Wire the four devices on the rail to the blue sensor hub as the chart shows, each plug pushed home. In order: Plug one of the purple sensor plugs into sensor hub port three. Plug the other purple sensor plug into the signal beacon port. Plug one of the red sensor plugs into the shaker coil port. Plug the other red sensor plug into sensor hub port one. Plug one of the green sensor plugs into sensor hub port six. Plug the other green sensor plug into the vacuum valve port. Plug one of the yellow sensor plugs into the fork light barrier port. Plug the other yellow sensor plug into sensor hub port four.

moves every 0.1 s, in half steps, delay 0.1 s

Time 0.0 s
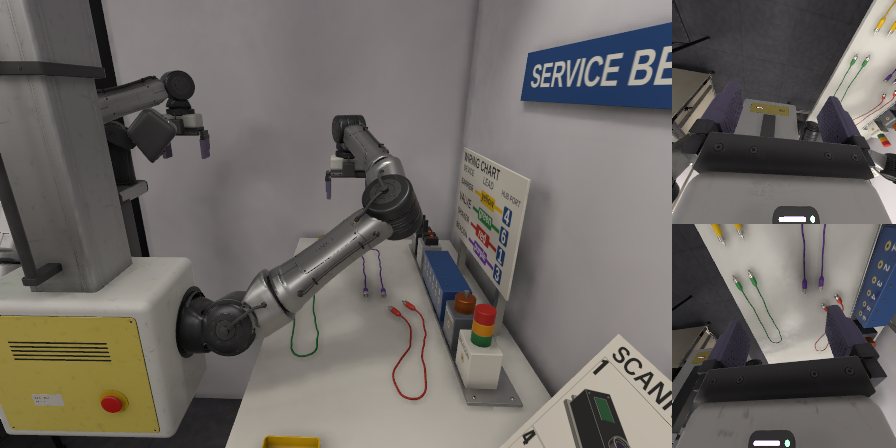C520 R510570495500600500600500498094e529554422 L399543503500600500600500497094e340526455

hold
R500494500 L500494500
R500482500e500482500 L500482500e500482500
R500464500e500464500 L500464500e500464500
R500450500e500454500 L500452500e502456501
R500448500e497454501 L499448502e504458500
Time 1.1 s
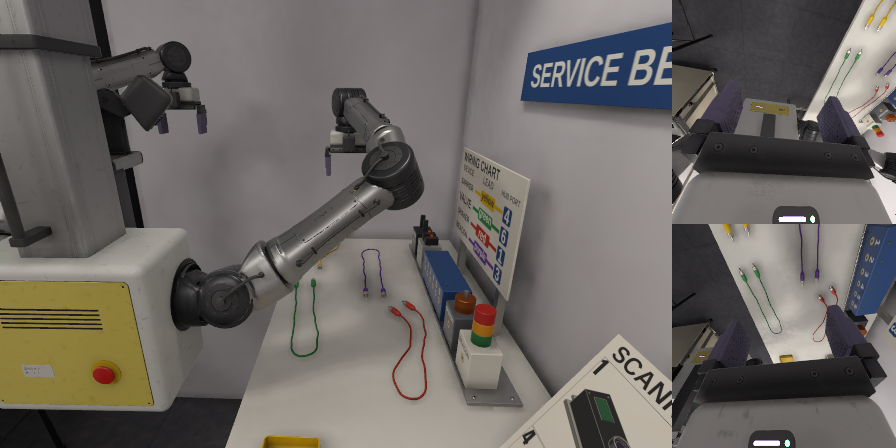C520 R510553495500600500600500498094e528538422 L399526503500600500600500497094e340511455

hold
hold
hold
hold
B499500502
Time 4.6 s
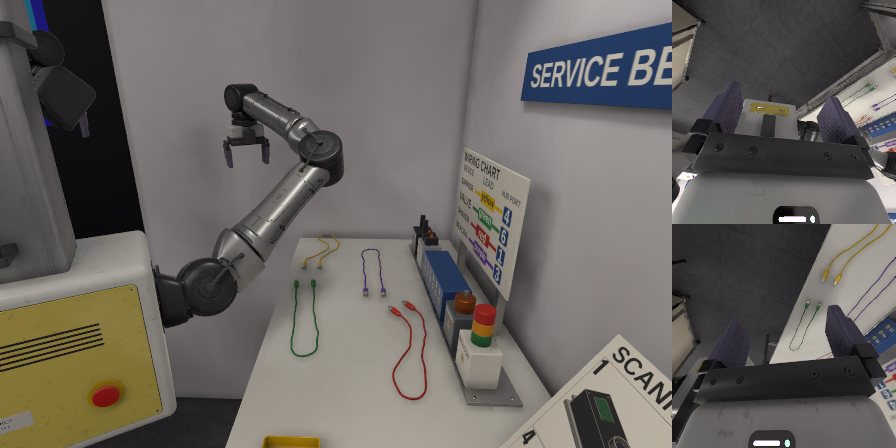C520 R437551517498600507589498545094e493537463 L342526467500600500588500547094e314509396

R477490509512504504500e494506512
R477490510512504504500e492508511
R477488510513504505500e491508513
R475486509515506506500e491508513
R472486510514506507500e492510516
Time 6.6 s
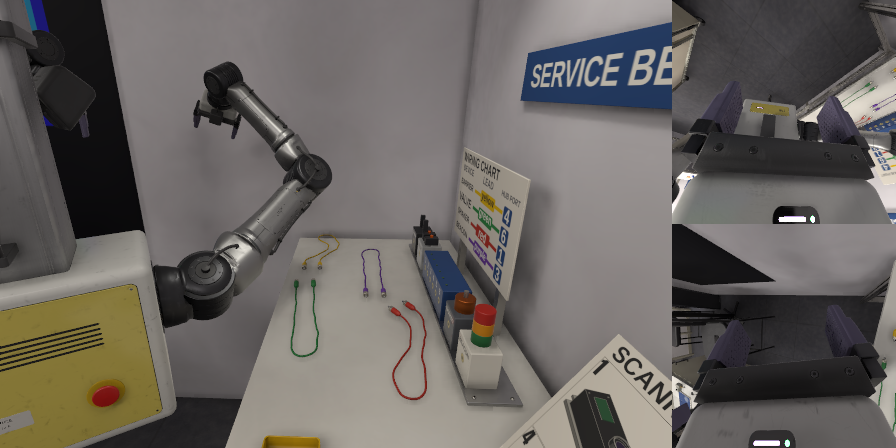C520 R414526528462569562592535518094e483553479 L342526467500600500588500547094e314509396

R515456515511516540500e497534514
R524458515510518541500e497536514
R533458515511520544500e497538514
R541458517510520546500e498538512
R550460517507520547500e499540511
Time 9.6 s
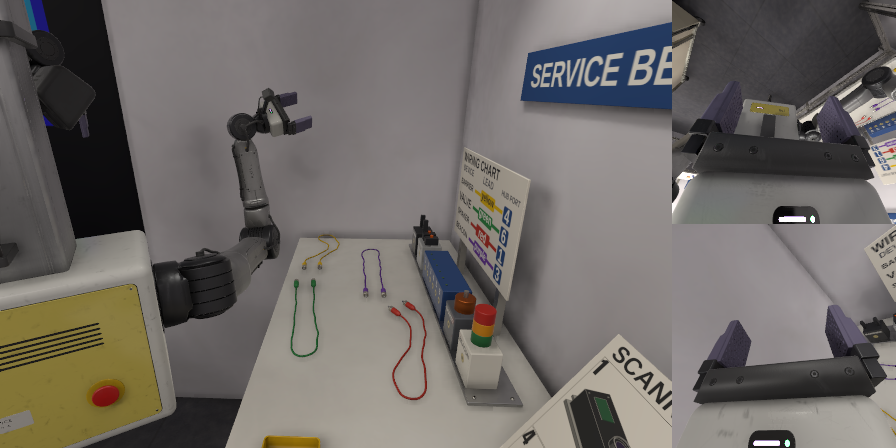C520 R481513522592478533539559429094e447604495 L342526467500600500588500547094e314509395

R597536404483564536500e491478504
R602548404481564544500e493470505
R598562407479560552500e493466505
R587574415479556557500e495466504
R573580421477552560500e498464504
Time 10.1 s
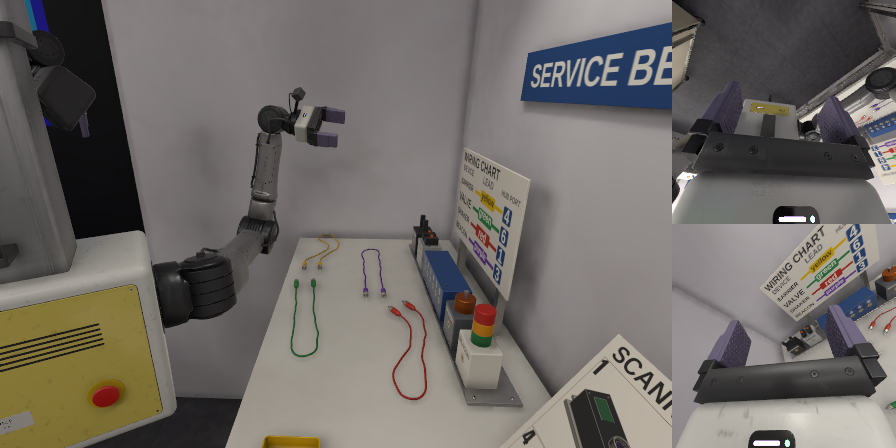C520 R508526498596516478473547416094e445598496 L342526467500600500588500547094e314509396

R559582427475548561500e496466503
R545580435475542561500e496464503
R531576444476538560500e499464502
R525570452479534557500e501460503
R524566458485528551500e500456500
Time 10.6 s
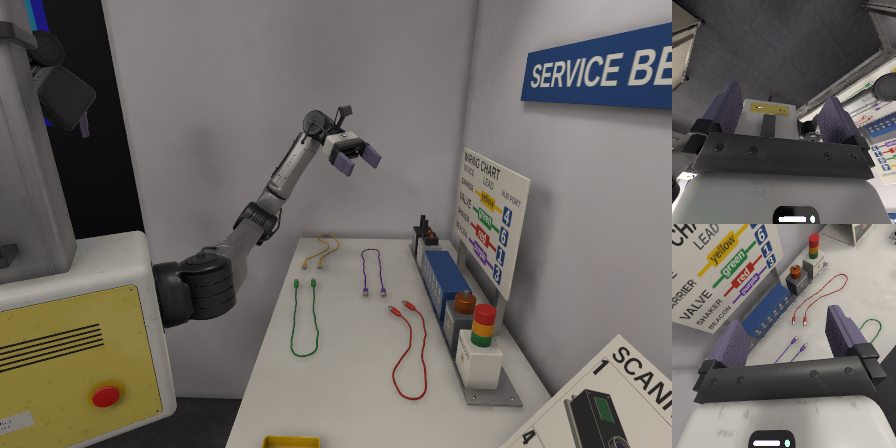C520 R521547480560549437427500431094e444590497 L342526467500600500588500547094e314509396

R526564464494522542500e503454499
R531562467506520532500e502444496
R536564469520518522500e505434494
R538566475529516513500e511436492
R534566482535516507500e510438489
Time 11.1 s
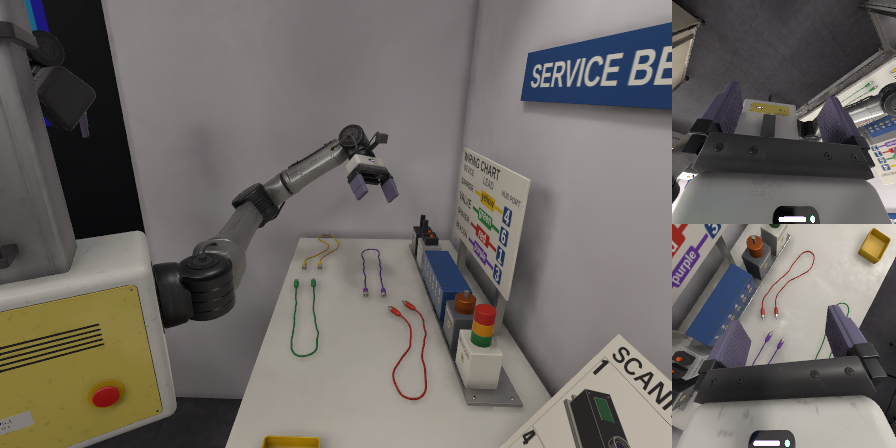C520 R530565471528567431419478446094e445576496 L342526467500600500588500547094e314509396

R529564488538518502500e506440488
R523562494538520497500e509442487
R521558499538522497500e510446485
R516554504538522497500e513450484
R511552506537524499500e511454483
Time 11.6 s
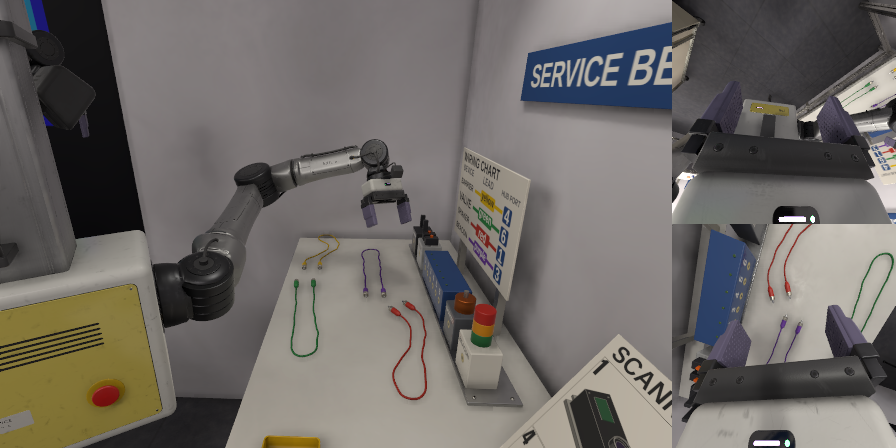C520 R536581469517587453410494457094e448561493 L342526467500600500588500547094e314509395

R506548510534524500500e511456483
R502544513530524500500e511460483
R502540514527522500500e511462483
R499536515526522502500e511466483
R496532516523522503500e510468485
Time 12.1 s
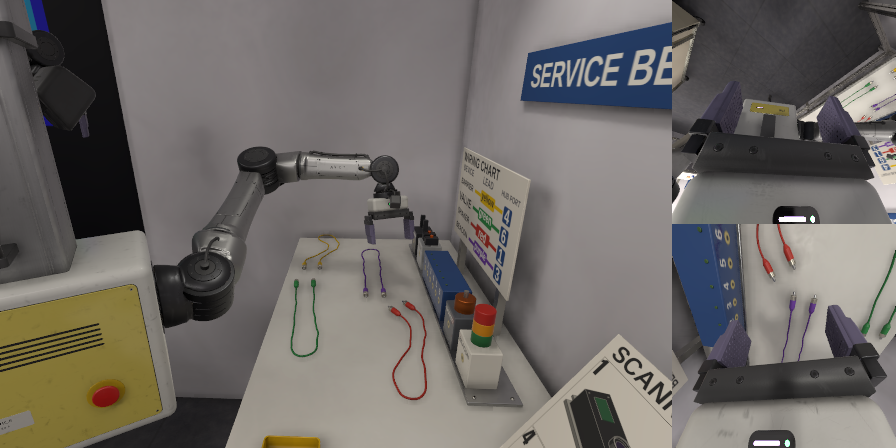C520 R538594472509597476403504477094e451550489 L342526467500600500588500547094e314509396

R494530515521520504500e510472485
R493526514518518505500e509476487
R494522512516516504500e508480489
R495518513514514503500e506480488
R494514511512512504500e506484489
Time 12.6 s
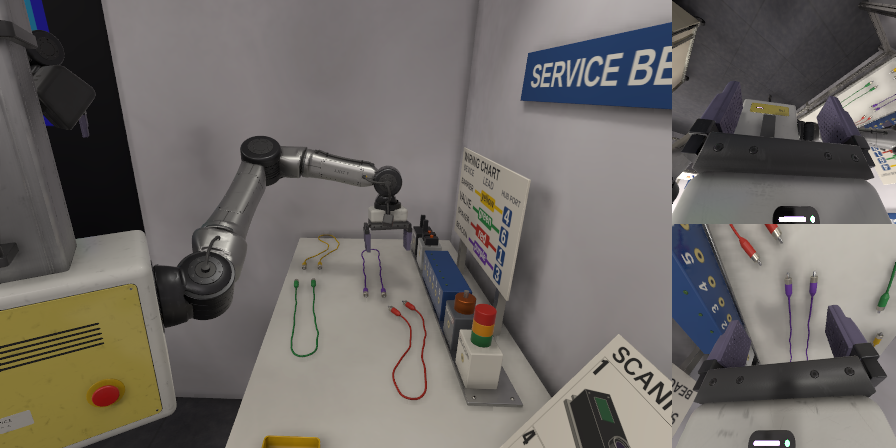C520 R536601476503600492400503495094e454543485 L342526467500600500588500547094e314509395

R495512509510512503500e505488491
R496510507508510502500e504490493
R496508507505506503500e503492495
hold
R499502502502502501500
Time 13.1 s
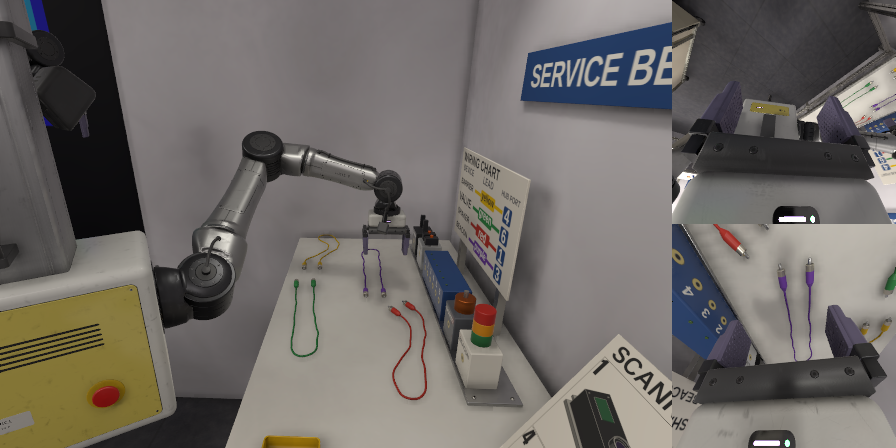C520 R535604478500600500400500504094e455540483 L342526467500600500588500547094e314509396

hold
R500500500
hold
hold
R500518500500500500460
R500538500500500500460
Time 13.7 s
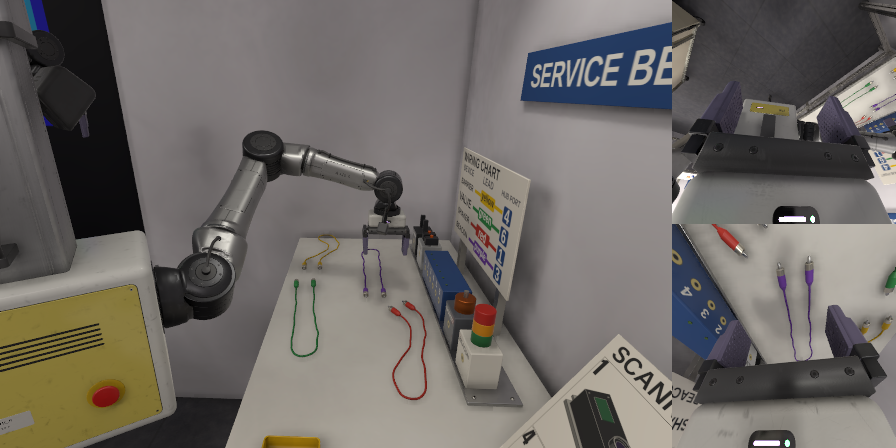C520 R535604478500600500400500504094e455539483 L342526467500600500588500547094e314509396

R500562500498500499460e511522510
R500576500e515524510
R501568498
R500546500500498500460
R500526500500498500460
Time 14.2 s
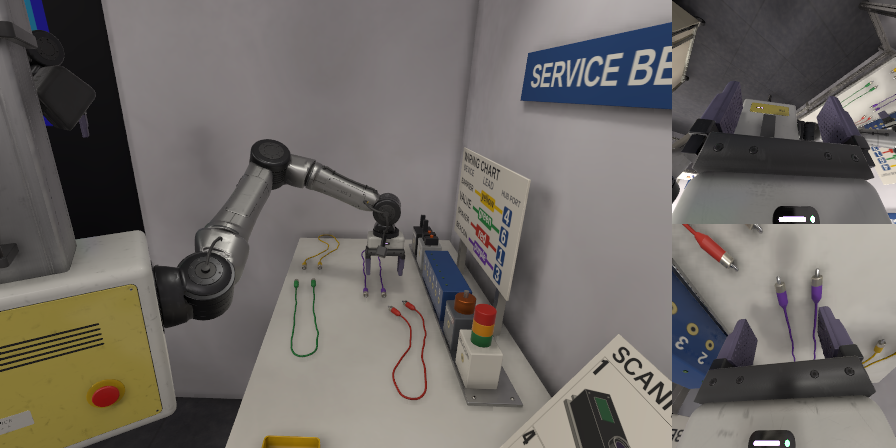C520 R535620478500600499400500504072e458545485 L342526467500600500588500547094e314509396

R500516500500500500460
R500508500501500498467
hold
R500500500502500501500
R500498500
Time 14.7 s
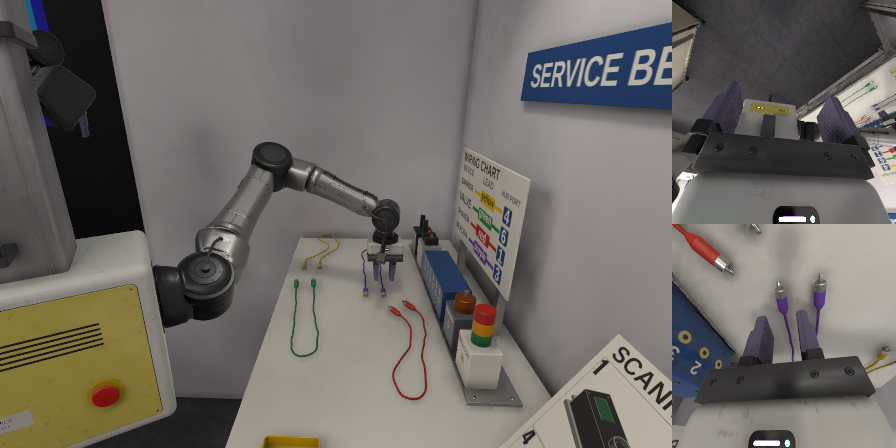C520 R535623478501600500400501504027e459547486 L342526467500600500588500547094e314509396

hold
hold
hold
R501526498498502499500
R504550497498504499500
R502554496
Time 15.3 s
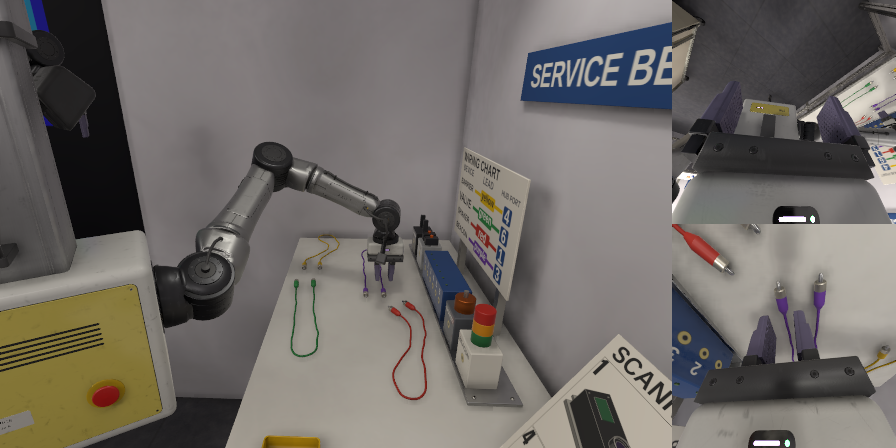C520 R535625478500600500400500504025e460548486 L342526467500600500588500547094e314509396

R501540498e515512501
R500524500
R500514500
R500506500
hold
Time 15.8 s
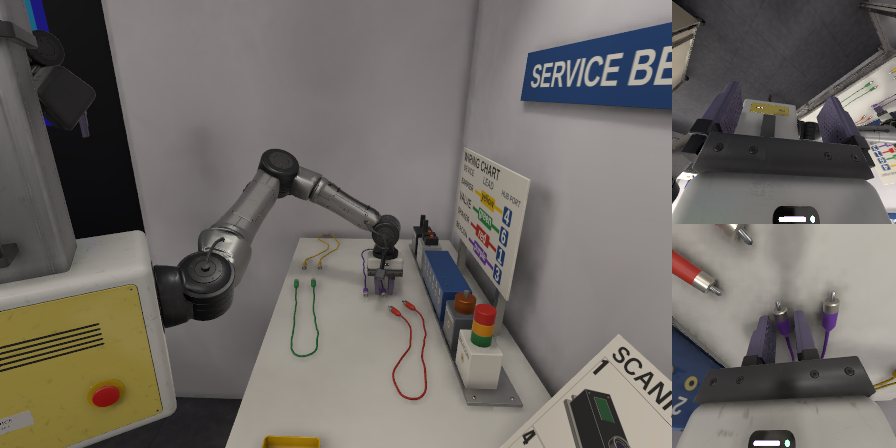C520 R536634478500600499400500506025e463552487 L342526467500600500588500547094e314509396

hold
R500500500500500500475
hold
hold
hold
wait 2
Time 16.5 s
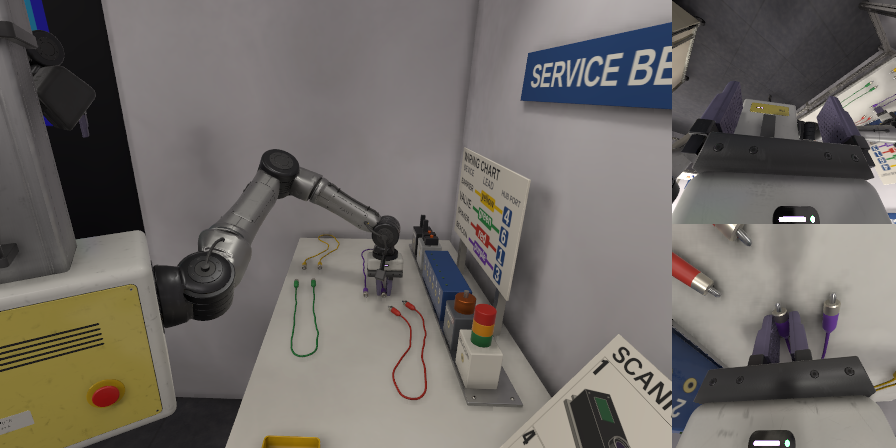C520 R536635478500600499400500506015e463552487 L342526467500600500588500547094e314509396

hold
hold
R500490500
R500470500
R504444500500492500500
R509418500500478500500e490460484
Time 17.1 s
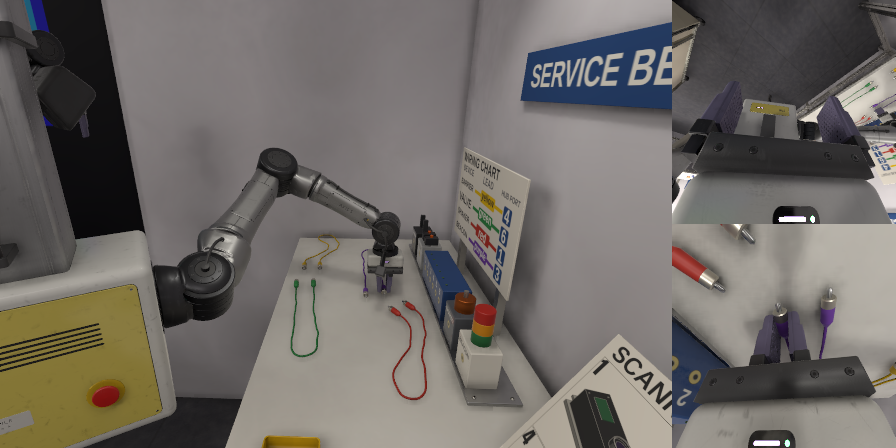C520 R536630477500600499400501505014e462551487 L342526467500600500588500547094e314509396

R516420499500460500500
R521446499500448500500
R522474498499440502500
R522490498499438502500e527476478
R523498499500440500500
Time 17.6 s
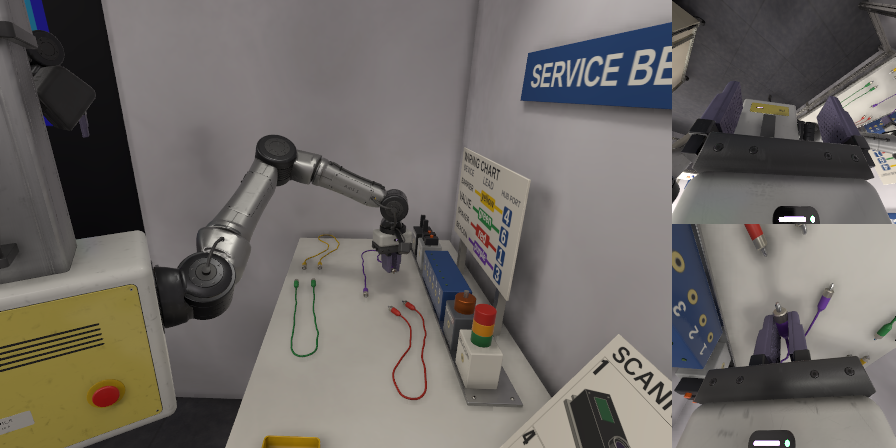C520 R540616477500600499407500463014e463542483 L342526467500600500588500547094e314509396

R523500499501440498500
R522500498500438500500
R522502498500438500500e530482477
R523502499500440500500e532482474
R523504499500440500500e531486475
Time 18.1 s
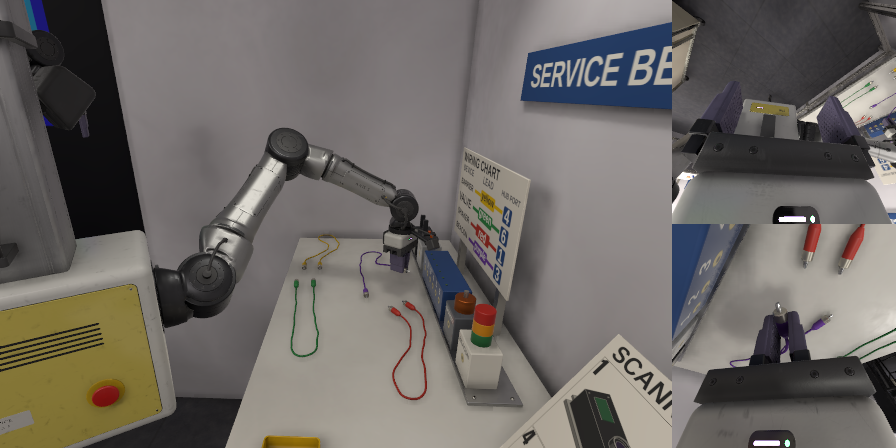C520 R546616477501600500442500419014e470537477 L342526467500600500588500547094e314509395

R524510497500440500500
R524518497500440500500
R524526497500448500500
R528530499500464500500
R523526499500480500500
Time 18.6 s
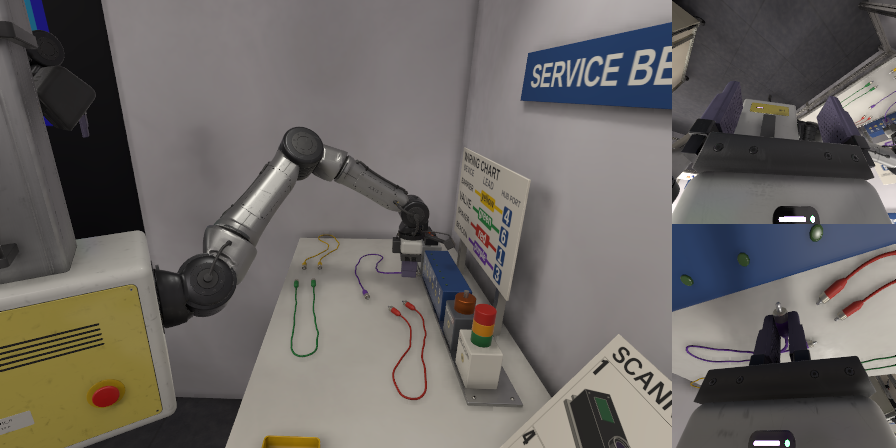C520 R553621476501600499489500401014e479536472 L342526467500600500588500547094e314509396

R516518499e523506491
R509508500e513500493
Re504500497
hold
R500500500500498500500
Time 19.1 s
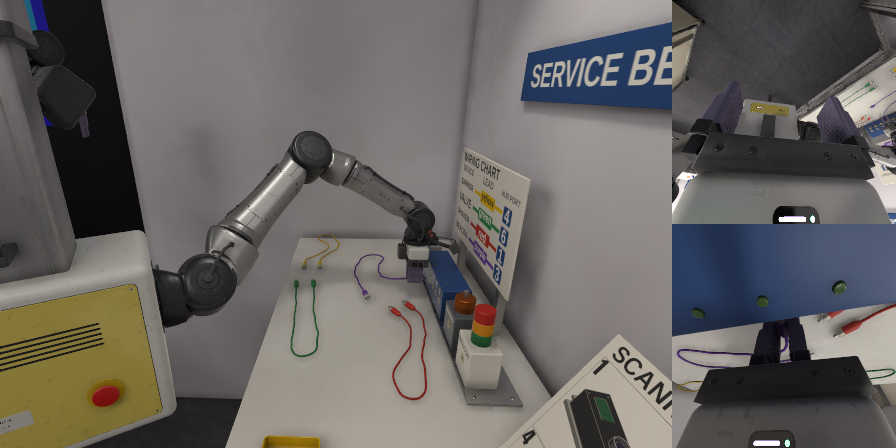C520 R556624476501600499495499400014e484538470 L342526467500600500588500547094e314509395

hold
hold
hold
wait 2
R507500499
R513500498502502501500
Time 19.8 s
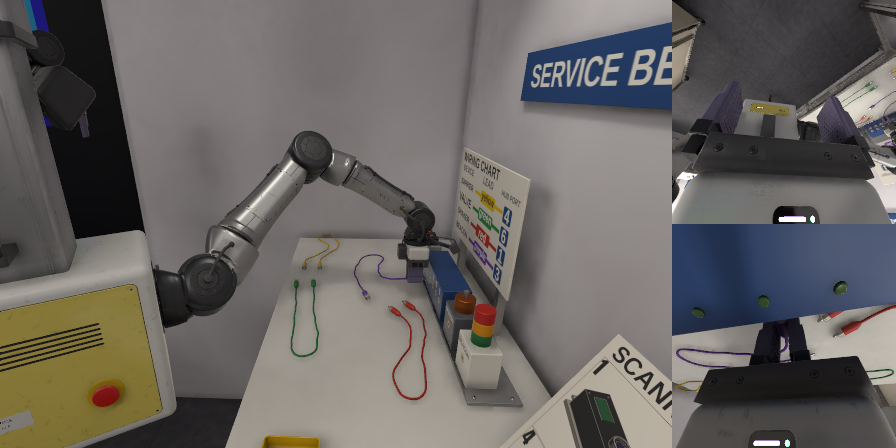C520 R556624476501600499496499400014e484538470 L342526467500600500588500547094e314509396

R517500498
R519498499
R518496500
R519496499
R523494499
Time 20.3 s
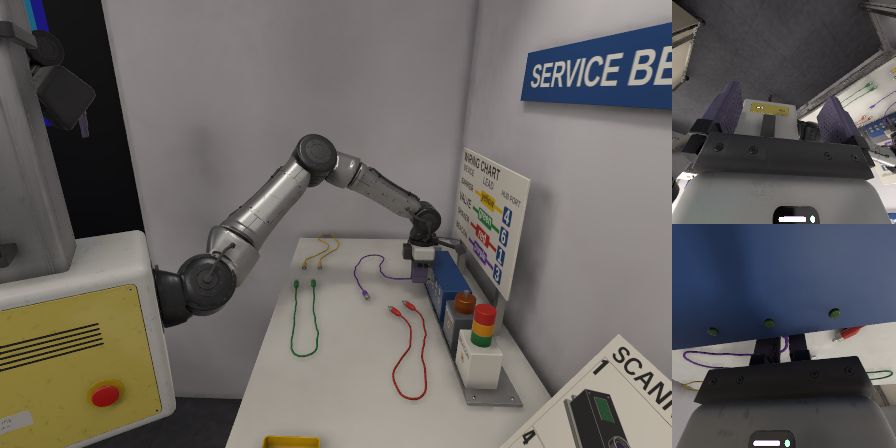C520 R559624476499600500495500400014e487540470 L342526467500600500588500547094e314509395

R525496500
R523496499
R514496498
R507496499
R502498501
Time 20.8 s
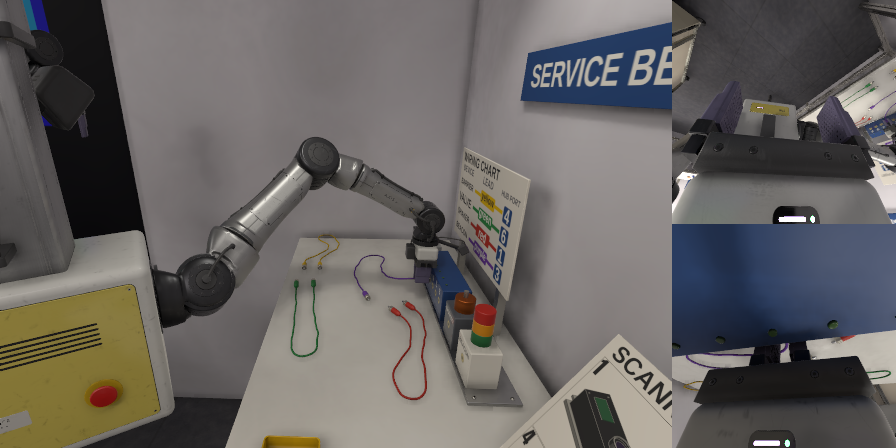C520 R561624476499600500495500400014e489541469 L341526467500600500588500547094e314509395

R500498500
hold
hold
R501498498500500500511
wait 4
R500498500
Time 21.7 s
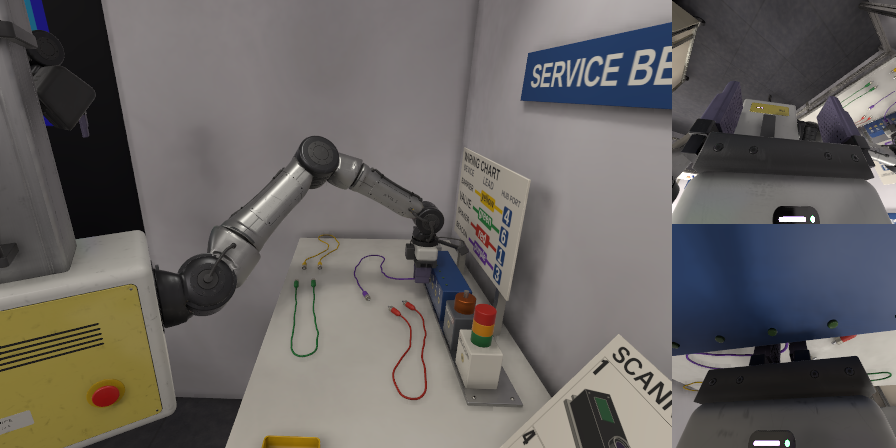C520 R561624476500600501495500400014e488541469 L342526467500600500588500547094e314509396

hold
hold
R498490499
R497474501
R488464501499510497500e478478500
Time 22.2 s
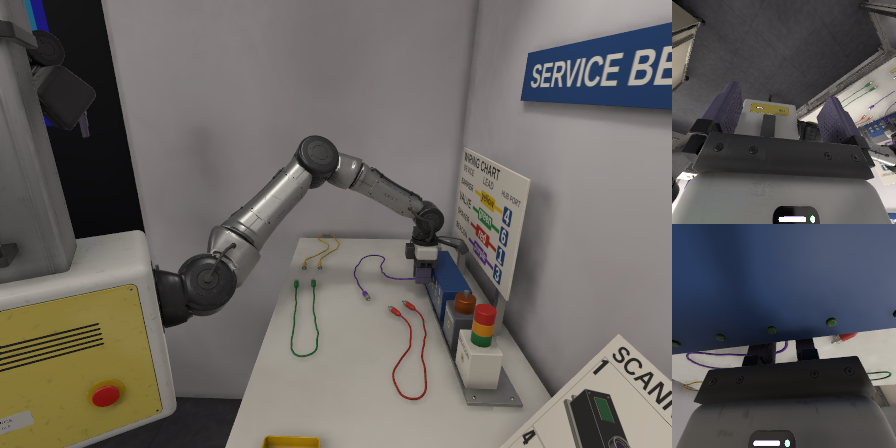C520 R561623476500600500495500400025e488541469 L342526467500600500588500547094e314509396

R470466500499526497500
R454476501499542497500
R445490501498552495500
R444498500497556494500e433498533
R440500498496556495500e434502531
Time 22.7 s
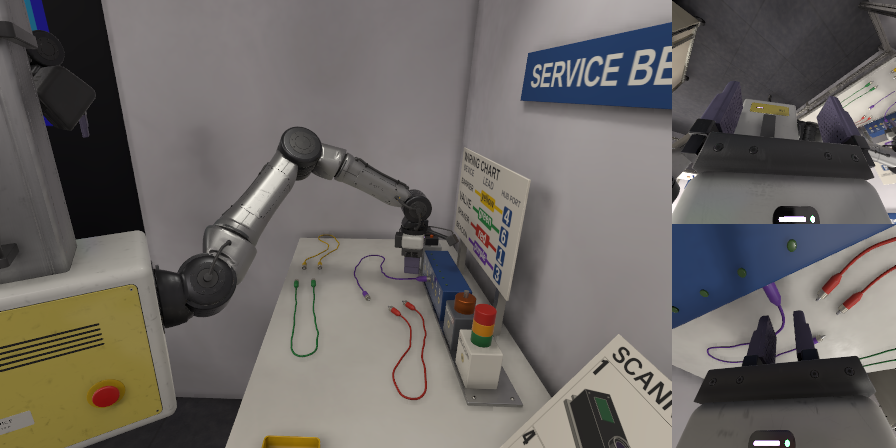C520 R552616476503600499468500405025e476536473 L342526467500600500588500547094e314509396

R440500498496556495500e431506532
R440500498496556495500
R439500500496558495500
R439502500495558497500
R440508498495556497500e440524525
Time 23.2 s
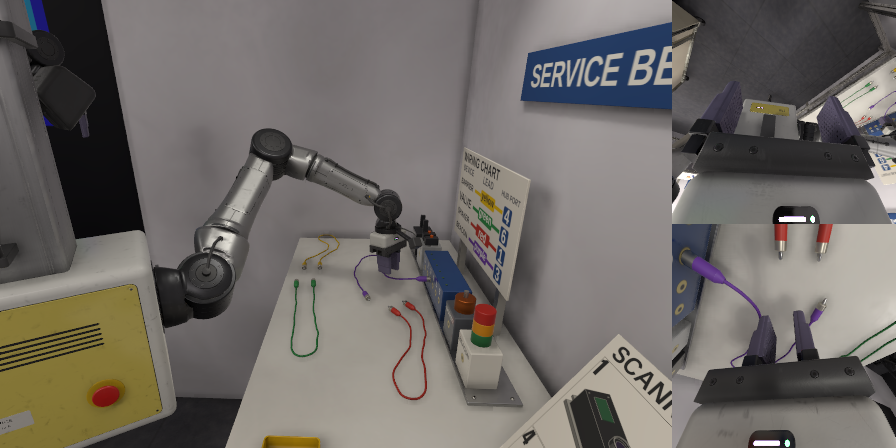C520 R536616475506600493425500434025e458539482 L342526467500600500588500547094e314509396

R443518497495552497500e446524521
R454524498496542498500
R469526499496530500500
R482522500497518501500
R493514501
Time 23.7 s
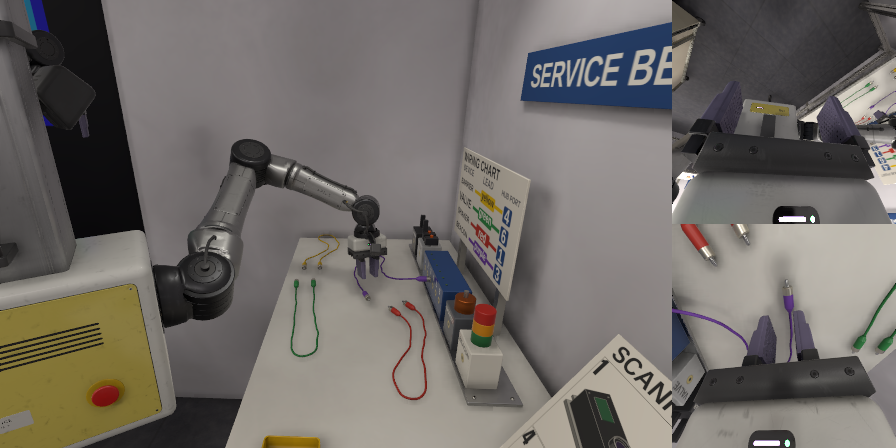C520 R523621475504599487404500471025e445546488 L342526467500600500588500547094e314509395

R497508501
R500504500500500500500
hold
hold
R499526502
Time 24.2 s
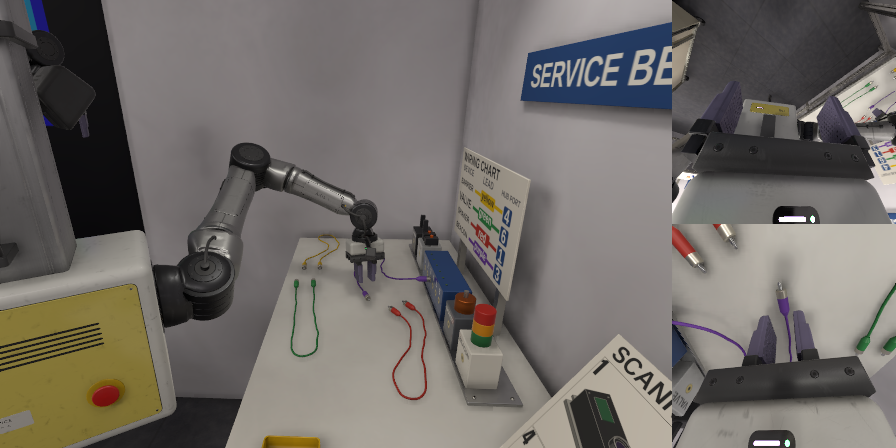C520 R522623475504599486403500475025e445547489 L342526467500600500588500547094e314509395

R499550502500502500500
R500554500e517520507
R500540500
R500524500
R500514500
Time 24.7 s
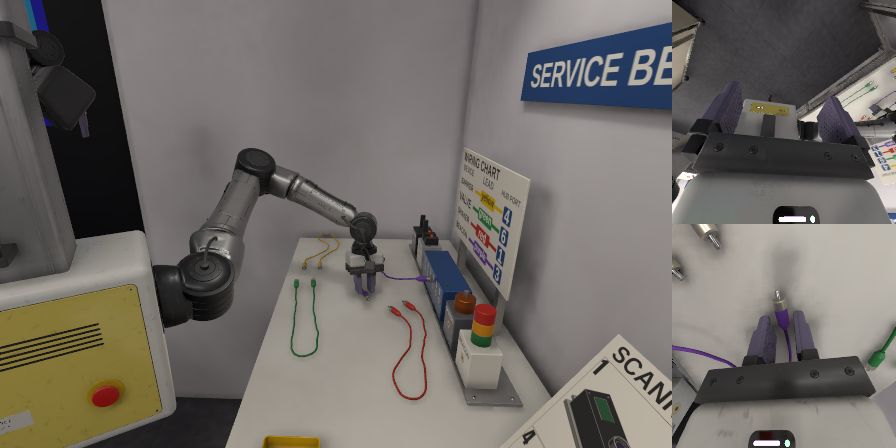C520 R522633475503599486403500476025e447552490 L342526467500600500588500547094e314509396

hold
hold
hold
R500500500500500500475
R500500500
hold
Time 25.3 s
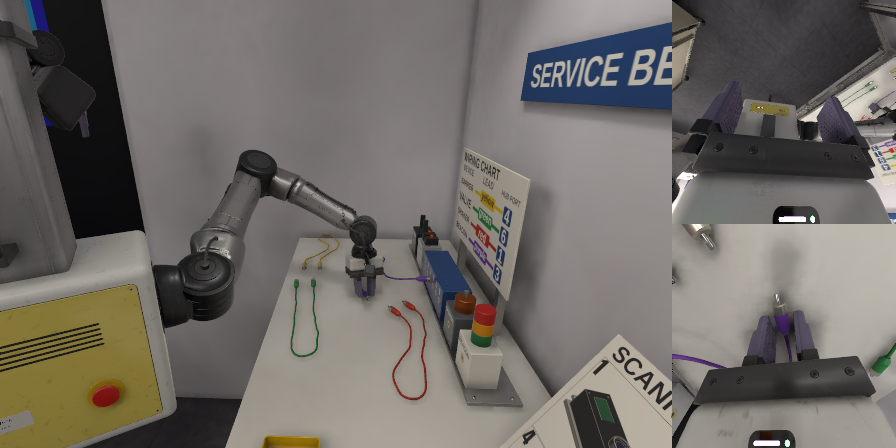C520 R522635475503599486403500476025e448552490 L342526467500600500588500547094e314509396

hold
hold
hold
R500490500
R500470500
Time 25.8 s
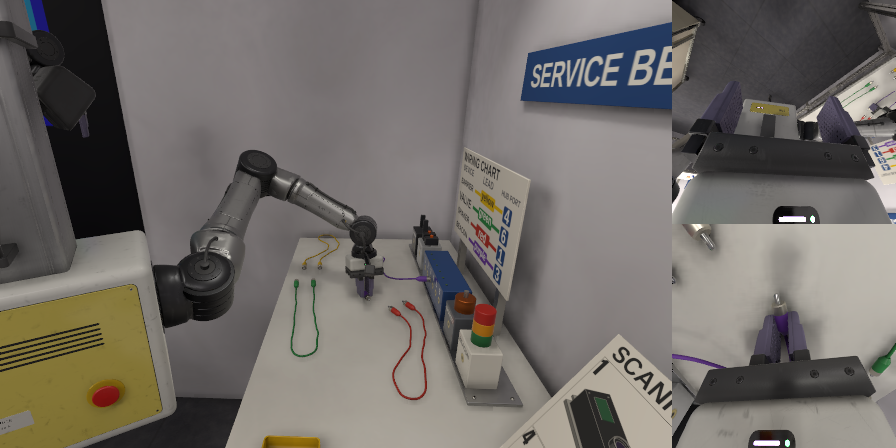C520 R522635475503599486403500476013e448552490 L342526467500600500588500547094e314509396

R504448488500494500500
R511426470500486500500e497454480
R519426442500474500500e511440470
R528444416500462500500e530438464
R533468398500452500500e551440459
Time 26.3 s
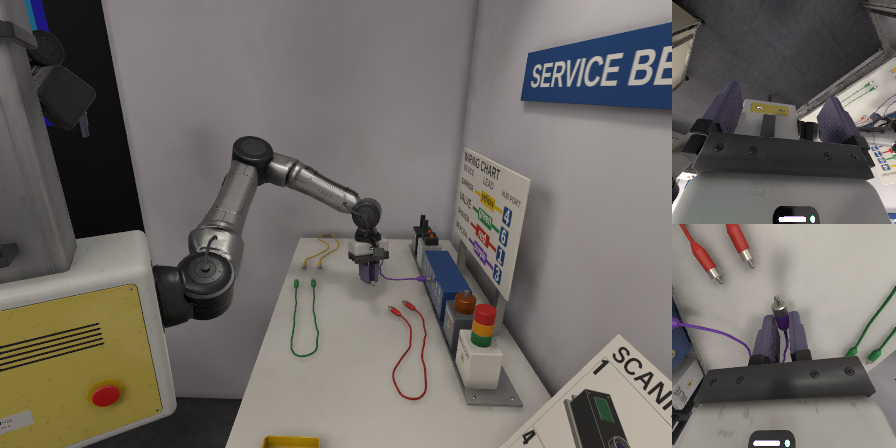C520 R525619467506599488408500462014e447543486 L342526467500600500588500547094e314509395

R535486390500448500500e564442450
R536498388498448499500e575444442
R536500388498448499500e580446433
R536500388500446500500e583448424
R537502386500446500500e582452412
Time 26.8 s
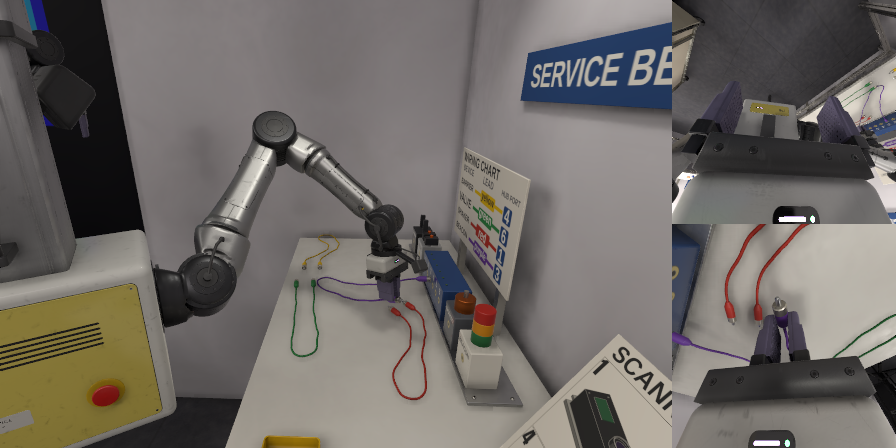C520 R535616437511599492435500424013e465527472 L342526467500600500588500547094e314509395

R537502386498446499500e578470419
R536506388498448499500e577502448
R535512390500448500500e582530468
R537522395500450500500e588548474
R535528415498458499500e580554481
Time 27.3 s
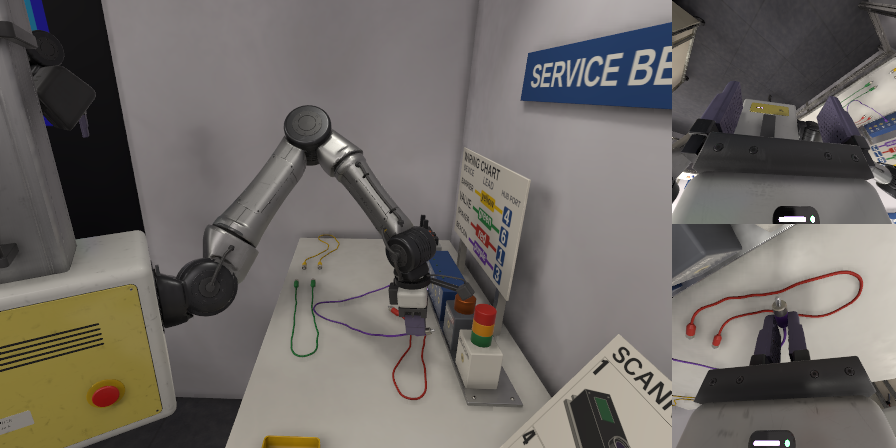C520 R544618407513599498478501402013e487524454 L342526467500600500588500547094e314509395

R533528445498474499500e562554494
R525522474499486497500e539544502
R515516492e521532507
R508508497e510520507
R503502499
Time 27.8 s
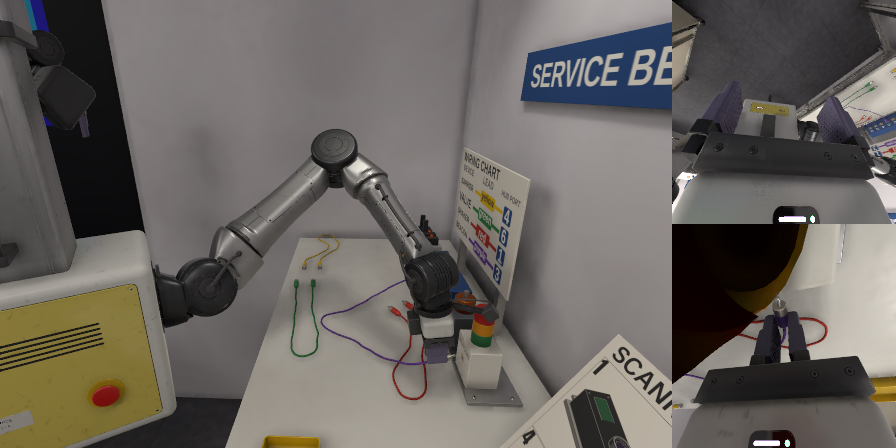C520 R551624397514599499496500400013e501536453 L342526467500600500588500547094e314509395

hold
hold
hold
R482494500e493504514
R463488501e483506525
R446490504e475494523
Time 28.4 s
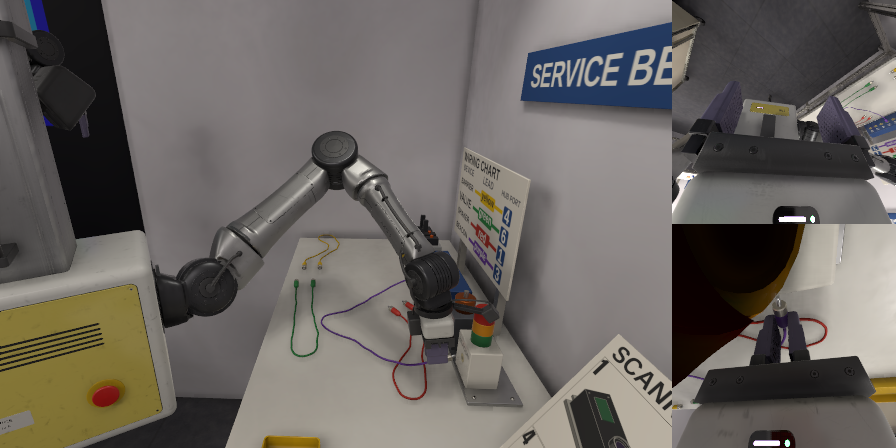C520 R550624397514599499495500400013e501537454 L342526467500600500588500547094e314509395

R436496505
R433498503
R431500502
R430504504
R433508503
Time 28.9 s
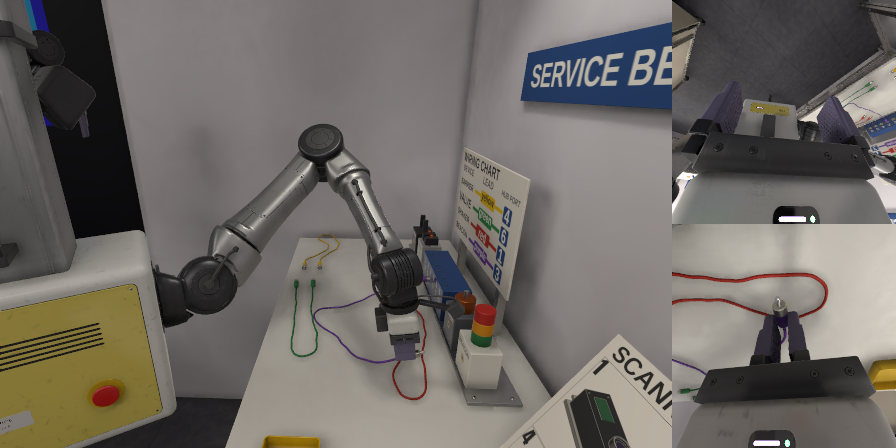C520 R533622397515599499495500400013e493533459 L342526467500600500588500547094e314509395

R440524503
R451538504
R467546503e521524504
R479542501e527542514
R491530500e520534508
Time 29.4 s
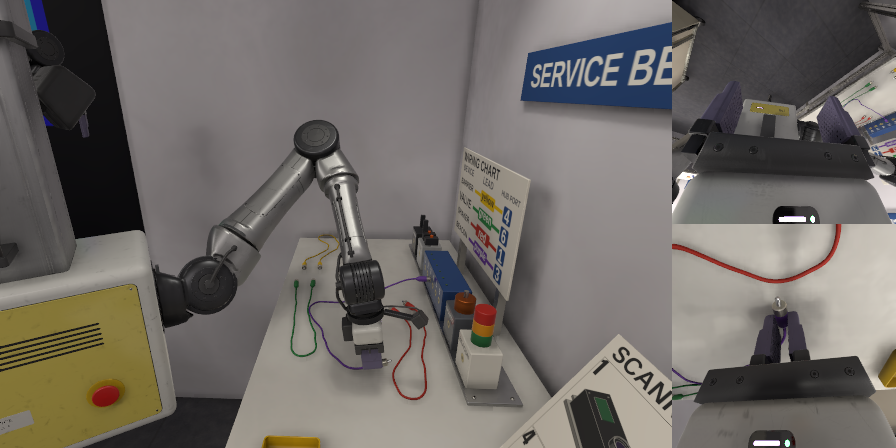C520 R519630398514599499495500400013e492533459 L342526467500600500588500547094e314509395

R497518501502500501500e513516500
hold
hold
hold
R496508498499500502538
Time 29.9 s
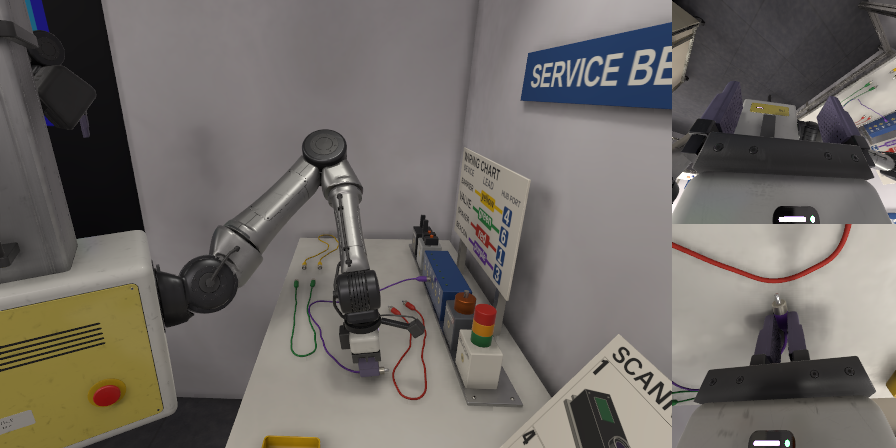C520 R518633399515599500495501400012e495537461 L342526467500600500588500547094e314509395

hold
hold
R498504499
hold
hold
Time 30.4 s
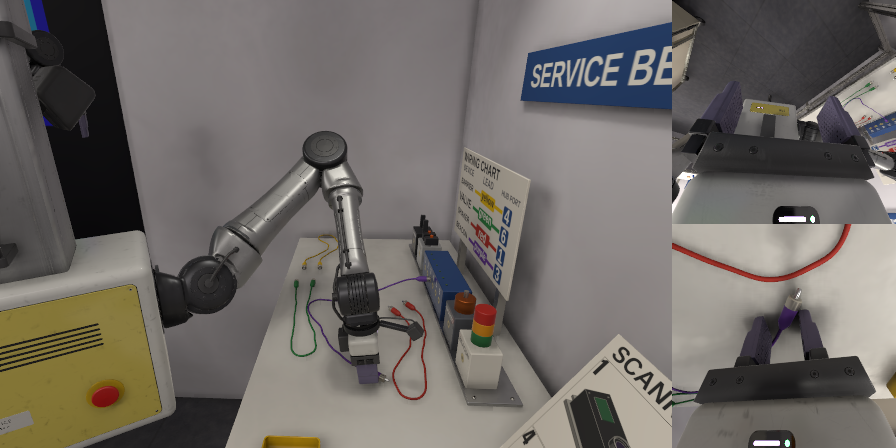C520 R518634398514599499495500400041e496538461 L342526467500600500588500547094e314509395

R500500500
hold
R500490500
R498470499
R497458501
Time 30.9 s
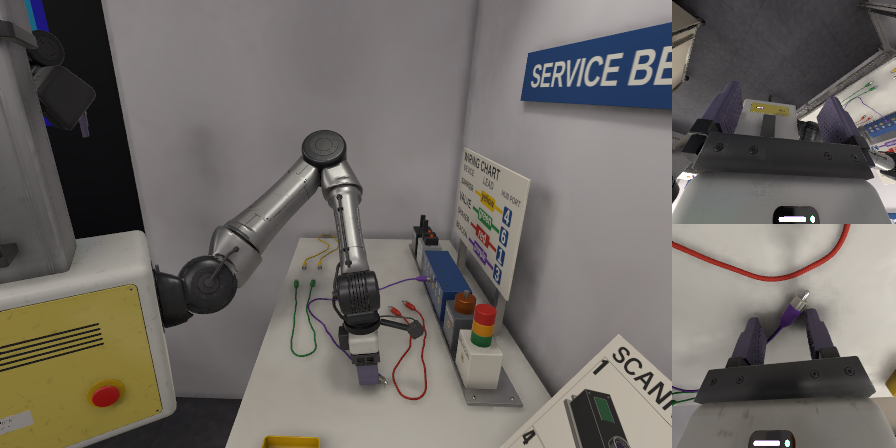C520 R518633398514599500495500400050e495537461 L342526467500600500588500547094e314509396

R497454501
R498462499
R500476500
R500488500
hold
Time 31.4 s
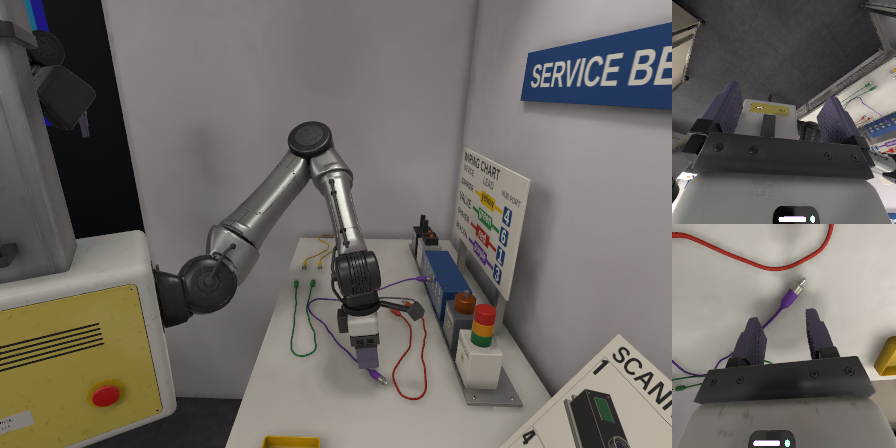C520 R517623398514599499495500400050e488533463 L342526467500600500588500547094e314509396

hold
hold
R503500499500508500475
R503500499500520500500
R504500497500534500500
R506500497500546500500
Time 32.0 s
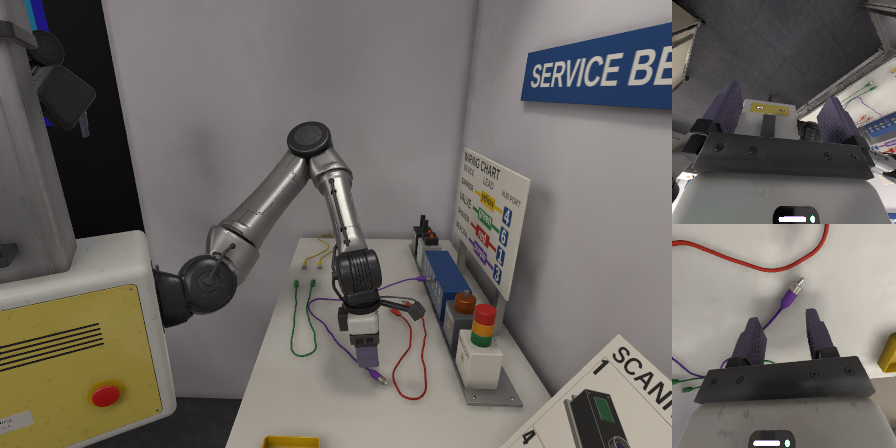C520 R518623398514599499489500401050e488533463 L342526467500600500588500547094e314509396

R508500497500556500500
R508500497499560502500
R506500497499560502500
R506500497500556500500
R505500498500544500500
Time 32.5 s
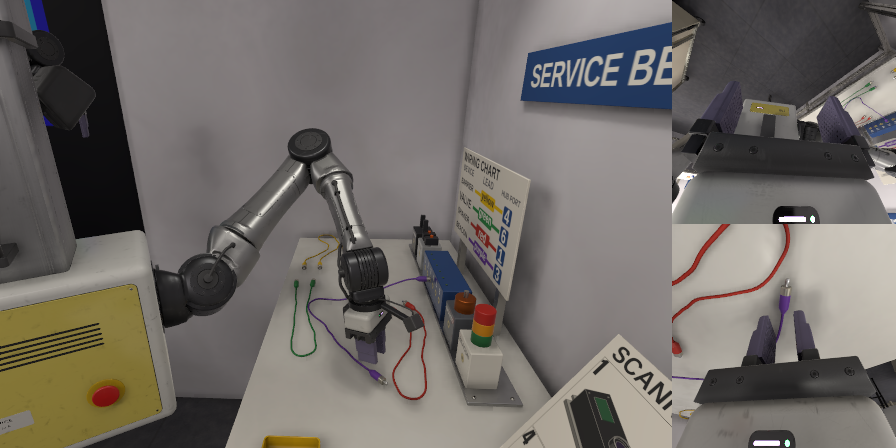C520 R519623397511599492442500418025e487537467 L342526467500600500588500547094e314509396

R504500500500528500500
R503500499500516500500
R500500500500508500500
R500500500500504500500
hold
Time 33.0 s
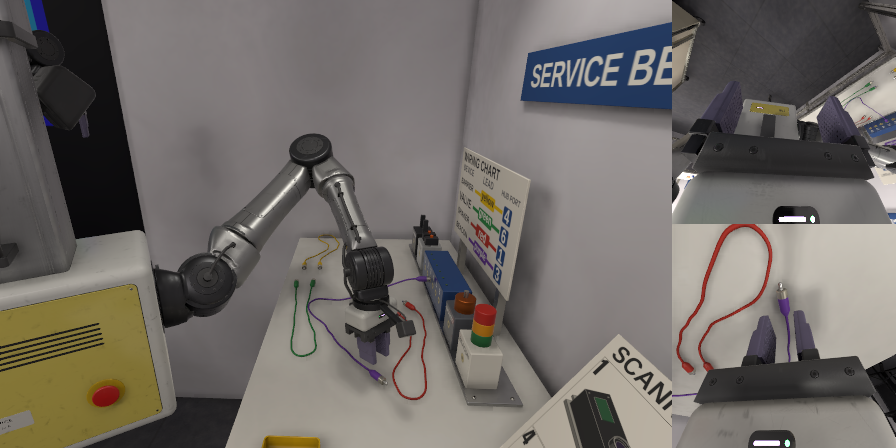C520 R520623397509599490424500435025e488540469 L342526467500600500588500547094e314509396

hold
R498526499
R497552501500502500500
R497554501
R499540502
